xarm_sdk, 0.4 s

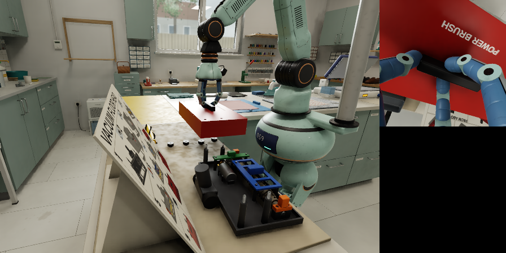R 396 24 187, 0 3 -100, 6 100 3, 26, tips 0 -36 144, 12 5 145, -12 8 145. Base. Camera 690 705 353, -30 -90 -33, -95 31 2
arm.set_servo_cartesian([395.7, 23.8, 186.6, 178.3, 0.0, 176.6])
arm.set_gripper_position(157)
arm.move_thumb(0.0, -35.9, 144.4)
arm.move_index(12.2, 4.6, 145.1)
arm.move_middle(-12.2, 7.6, 145.4)
base.move(0.0, 0.0, 0.0)

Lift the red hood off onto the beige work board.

arm.set_servo_cartesian([390.8, -101.4, 155.4, 178.3, 0.0, 177.1])
arm.set_gripper_position(216)
arm.move_thumb(0.0, -9.0, 134.4)
arm.move_index(-33.8, -9.8, 99.9)
arm.move_middle(32.7, -13.3, 95.7)
base.move(0.0, 0.1, 0.0)
